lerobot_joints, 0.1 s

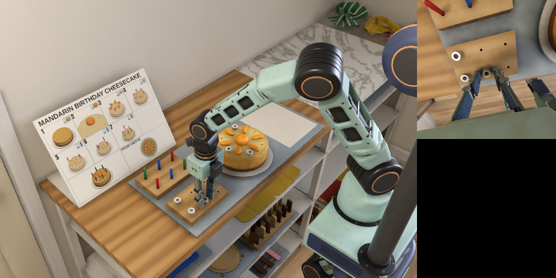R joints -55 30 -31 114 22 42 10, 412 223 55, 0 0 -100, 3 -100 0, 34. Torso joints 379. Base. Camera -165 855 1016, 51 -57 -65, -74 -67 1
{"j1.pos": -55.4, "j2.pos": 29.6, "j3.pos": -30.6, "j4.pos": 113.7, "j5.pos": 22.1, "j6.pos": 42.3, "j7.pos": 9.9, "grip.pos": 25, "t1.pos": 379.4, "forward.pos": 0.0, "left.pos": 0.0, "turn_left.pos": 0.0}

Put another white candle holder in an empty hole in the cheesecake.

{"j1.pos": -55.4, "j2.pos": 29.6, "j3.pos": -30.6, "j4.pos": 113.7, "j5.pos": 22.1, "j6.pos": 42.3, "j7.pos": 9.9, "grip.pos": 9, "t1.pos": 379.4, "forward.pos": -0.2, "left.pos": 0.1, "turn_left.pos": 0.0}
